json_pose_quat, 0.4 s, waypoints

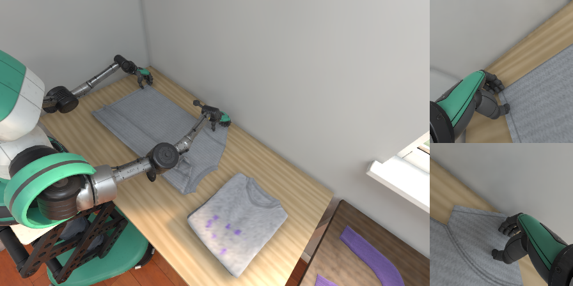R 761 -206 16, 1 0 -100, 100 1 1, 46, tips 15 16 124, 21 77 125, 4 77 125, -12 78 122, -28 80 109. L 702 311 16, 1 0 -100, -100 -1 -1, 37, tips 15 -23 124, 21 -74 125, 4 -74 125, -12 -75 122, -28 -77 109. Base. Camera 96 -620 887, 52 32 -79, 64 -76 11
{"right": {"position": [0.761, -0.206, 0.016], "rotation": [0.003, 0.705, 0.710, 0.002], "gripper": 0.046, "thumb": [0.015, 0.016, 0.124], "index": [0.021, 0.077, 0.125], "middle": [0.004, 0.077, 0.125], "ring": [-0.012, 0.078, 0.122], "little": [-0.028, 0.080, 0.109]}, "left": {"position": [0.702, 0.311, 0.016], "rotation": [0.000, -0.711, 0.703, -0.003], "gripper": 0.037, "thumb": [0.015, -0.023, 0.124], "index": [0.021, -0.074, 0.125], "middle": [0.004, -0.074, 0.125], "ring": [-0.012, -0.075, 0.122], "little": [-0.028, -0.077, 0.109]}, "base": [0.000, 0.000, 0.000]}

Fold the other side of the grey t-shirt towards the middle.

{"right": {"position": [0.760, -0.207, 0.010], "rotation": [0.002, 0.705, 0.710, 0.000], "gripper": 0.036, "thumb": [0.015, 0.021, 0.124], "index": [0.021, 0.072, 0.125], "middle": [0.004, 0.072, 0.125], "ring": [-0.012, 0.073, 0.122], "little": [-0.028, 0.074, 0.109]}, "left": {"position": [0.699, 0.311, 0.010], "rotation": [-0.001, -0.711, 0.703, -0.002], "gripper": 0.031, "thumb": [0.015, -0.024, 0.125], "index": [0.021, -0.070, 0.125], "middle": [0.004, -0.069, 0.125], "ring": [-0.012, -0.070, 0.122], "little": [-0.028, -0.073, 0.109]}}
